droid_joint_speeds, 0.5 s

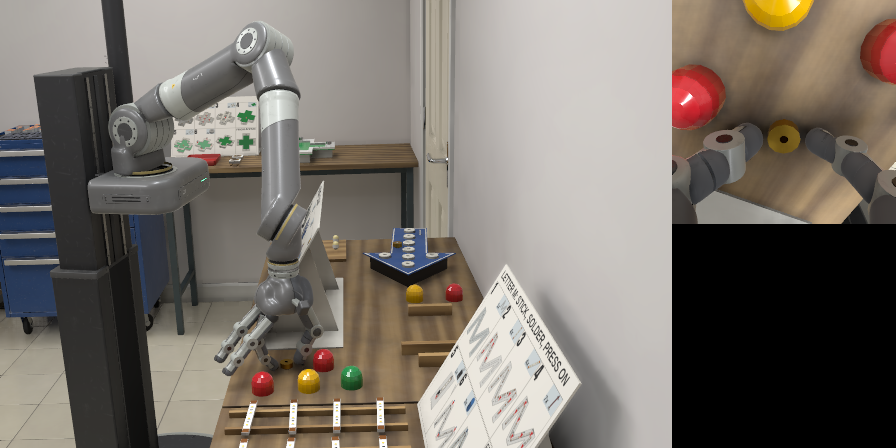R joints 12 58 -33 102 39 42 59, 478 -332 24, -2 -1 -100, -82 -57 2, 33, tips 0 -29 175, 30 125 157, 0 27 178, -30 124 157. Torso joints 862. Base. Camera 872 -1679 700, -20 94 -28, 98 20 -3

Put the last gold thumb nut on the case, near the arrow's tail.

[0.00, 0.00, 0.00, 0.00, 0.00, 0.00, 0.00, 0.95, 0.000, 0.015, -0.001, 0.000, 0.000, 0.000, 0.000, -0.016, 0.000, 0.000, 0.000, 0.000, 0.000, 0.000, 0.000, 0.000]
